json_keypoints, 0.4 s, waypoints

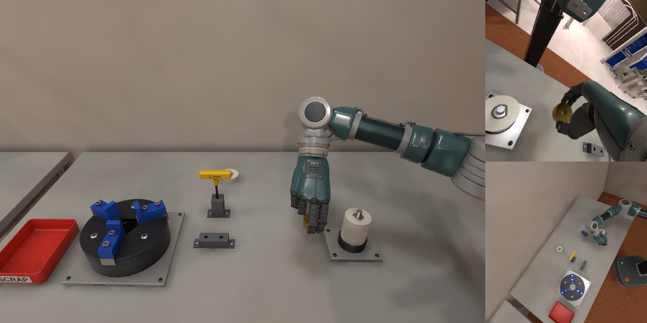R 517 -186 126, 0 1 -100, -71 70 0, 37, tips 15 20 124, 24 72 126, 6 72 125, -10 42 56, -22 42 51. Base. Camera 213 207 590, 69 -47 -55, -58 -82 -2
{"arm": {"points": [516.9, -187.2, 246.3, 537.8, -206.4, 126.2, 496.9, -166.3, 126.4], "thumb": [14.5, 19.6, 124.1], "index": [23.8, 71.6, 125.5], "middle": [6.4, 72.3, 125.2], "ring": [-10.0, 41.9, 56.3], "little": [-21.9, 42.1, 51.1]}, "base": [0.0, 0.0, 0.000]}

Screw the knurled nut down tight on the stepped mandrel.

{"arm": {"points": [486.1, -278.8, 278.5, 503.9, -290.9, 158.5, 468.2, -267.4, 158.5], "thumb": [15.8, 37.5, 120.2], "index": [22.6, 63.0, 124.3], "middle": [6.3, 63.5, 123.1], "ring": [-10.5, 41.4, 56.9], "little": [-21.4, 41.7, 51.2]}, "base": [0.1, 0.1, 0.000]}
